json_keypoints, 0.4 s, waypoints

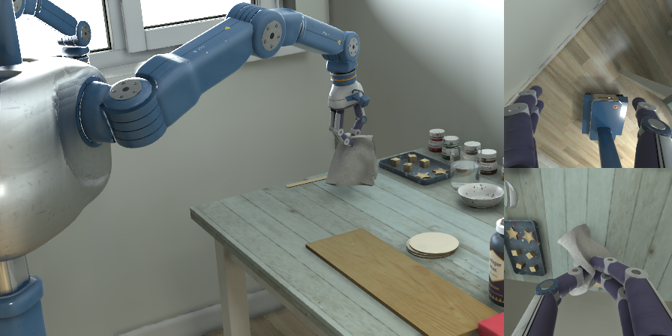R 686 -480 150, 12 -5 -99, -77 62 -12, 0, tips 0 -4 145, 12 11 144, -12 8 147. L 659 225 187, 0 0 -100, 0 -100 0, 126, tips 0 75 145, 12 -74 147, -12 -74 147. Camera -1117 -874 759, 88 32 -34, 31 -95 -8
{"right": {"points": [671.2, -473.9, 269.3, 693.3, -486.1, 151.5, 677.9, -473.7, 149.0], "thumb": [0.0, -4.0, 144.7], "index": [11.5, 10.5, 143.9], "middle": [-11.5, 8.3, 147.3]}, "left": {"points": [659.3, 225.2, 306.6, 659.2, 152.4, 186.5, 659.0, 298.5, 186.7], "thumb": [0.0, 75.2, 145.4], "index": [11.5, -74.1, 146.5], "middle": [-11.5, -74.1, 146.5]}}

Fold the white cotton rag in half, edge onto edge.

{"right": {"points": [672.3, -475.8, 271.9, 696.2, -488.7, 154.6, 680.9, -476.2, 151.8], "thumb": [0.0, 15.7, 132.9], "index": [11.5, 2.6, 140.5], "middle": [-11.5, -12.2, 137.5]}, "left": {"points": [659.3, 225.1, 306.5, 659.3, 152.2, 186.4, 659.2, 298.3, 186.6]}}
